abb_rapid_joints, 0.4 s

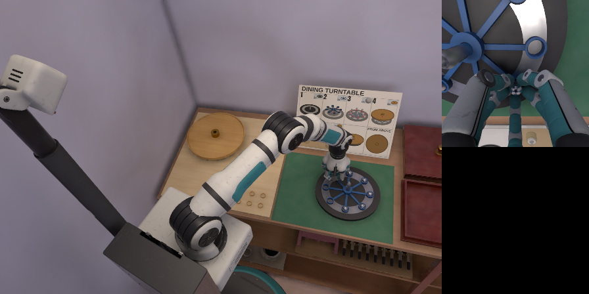R joints 19 69 71 0 40 -70, 661 -204 43, 0 0 -100, 63 78 0, 19, tips 0 -17 146, 17 -5 146, 10 15 147, -10 14 146, -16 -5 146. Torso joints 805. Base. Camera -185 -410 1352, 45 44 -78, 52 -84 -17
MoveAbsJ [18.9,68.8,71.3,0.3,39.5,-70.3], vmax, fine, tool0;
g_MoveTo 18.9;
Set_thumb [0.0,-16.6,146.1];
Set_index [16.5,-5.3,146.5];
Set_middle [10.1,15.0,147.0];
Set_ring [-10.5,14.2,146.3];
Set_little [-15.9,-5.2,146.4];
Set_torso [805.0];
Set_base [0.0,0.0,0.0];

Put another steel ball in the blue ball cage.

MoveAbsJ [18.3,65.8,74.3,0.2,39.6,-69.7], vmax, fine, tool0;
g_MoveTo 31.7;
Set_thumb [0.0,-24.1,145.6];
Set_index [24.0,-7.4,146.1];
Set_middle [14.5,20.3,145.9];
Set_ring [-15.0,20.7,145.9];
Set_little [-23.4,-7.3,146.0];
Set_base [-0.1,0.0,0.0];
